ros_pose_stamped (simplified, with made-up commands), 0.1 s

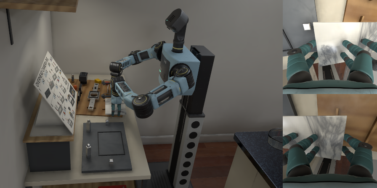R 392 -128 96, 0 22 -98, -5 -97 -22, 61, tips 19 -38 131, 19 40 131, -19 40 131, -19 -38 131. L 399 8 97, -1 -22 -97, -4 -97 22, 61, tips 19 38 131, 19 -39 131, -19 -39 131, -19 38 131. Base. Camera 561 1454 978, -19 -87 -46, -98 17 9
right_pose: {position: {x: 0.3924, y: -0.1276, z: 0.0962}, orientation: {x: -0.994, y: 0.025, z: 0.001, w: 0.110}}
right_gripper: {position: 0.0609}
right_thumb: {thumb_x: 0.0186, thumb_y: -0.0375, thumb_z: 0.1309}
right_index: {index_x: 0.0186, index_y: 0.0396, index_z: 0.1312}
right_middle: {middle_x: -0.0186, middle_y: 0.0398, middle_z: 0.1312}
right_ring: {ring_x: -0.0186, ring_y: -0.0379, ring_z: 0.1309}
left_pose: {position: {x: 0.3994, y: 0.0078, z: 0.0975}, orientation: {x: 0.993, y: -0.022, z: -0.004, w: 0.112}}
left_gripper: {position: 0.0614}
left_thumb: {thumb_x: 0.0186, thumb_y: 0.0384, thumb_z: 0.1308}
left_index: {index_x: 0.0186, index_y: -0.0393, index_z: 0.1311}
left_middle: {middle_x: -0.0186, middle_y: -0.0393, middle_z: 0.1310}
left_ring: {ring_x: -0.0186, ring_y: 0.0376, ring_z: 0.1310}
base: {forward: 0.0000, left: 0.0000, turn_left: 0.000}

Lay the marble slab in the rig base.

right_pose: {position: {x: 0.4014, y: -0.0723, z: 0.0985}, orientation: {x: -0.992, y: 0.021, z: -0.002, w: 0.122}}
right_gripper: {position: 0.0456}
right_thumb: {thumb_x: 0.0185, thumb_y: -0.0377, thumb_z: 0.1309}
right_index: {index_x: 0.0186, index_y: 0.0115, index_z: 0.1252}
right_middle: {middle_x: -0.0186, middle_y: 0.0113, middle_z: 0.1257}
right_ring: {ring_x: -0.0186, ring_y: -0.0385, ring_z: 0.1310}
left_pose: {position: {x: 0.4058, y: 0.0479, z: 0.0991}, orientation: {x: 0.992, y: -0.020, z: -0.004, w: 0.122}}
left_gripper: {position: 0.0469}
left_thumb: {thumb_x: 0.0186, thumb_y: 0.0387, thumb_z: 0.1308}
left_index: {index_x: 0.0186, index_y: -0.0122, index_z: 0.1261}
left_middle: {middle_x: -0.0186, middle_y: -0.0113, middle_z: 0.1260}
left_ring: {ring_x: -0.0186, ring_y: 0.0380, ring_z: 0.1310}
